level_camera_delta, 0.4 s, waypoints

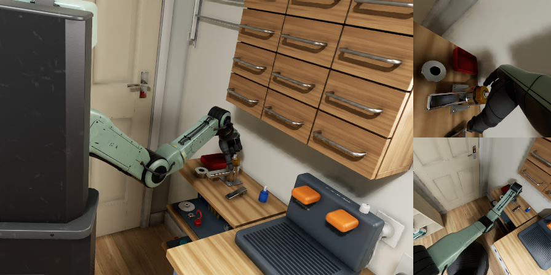R 205 592 1225, 42 91 -7, 16 0 99, 69, tips 19 -3 149, 19 116 150, 8 53 90, -13 49 79. Base. Camera 701, 6 38 92, 99 -16 0

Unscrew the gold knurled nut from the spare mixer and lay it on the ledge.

R504500508498504492491t500508500i500493500m500500500r500500499 B500500500
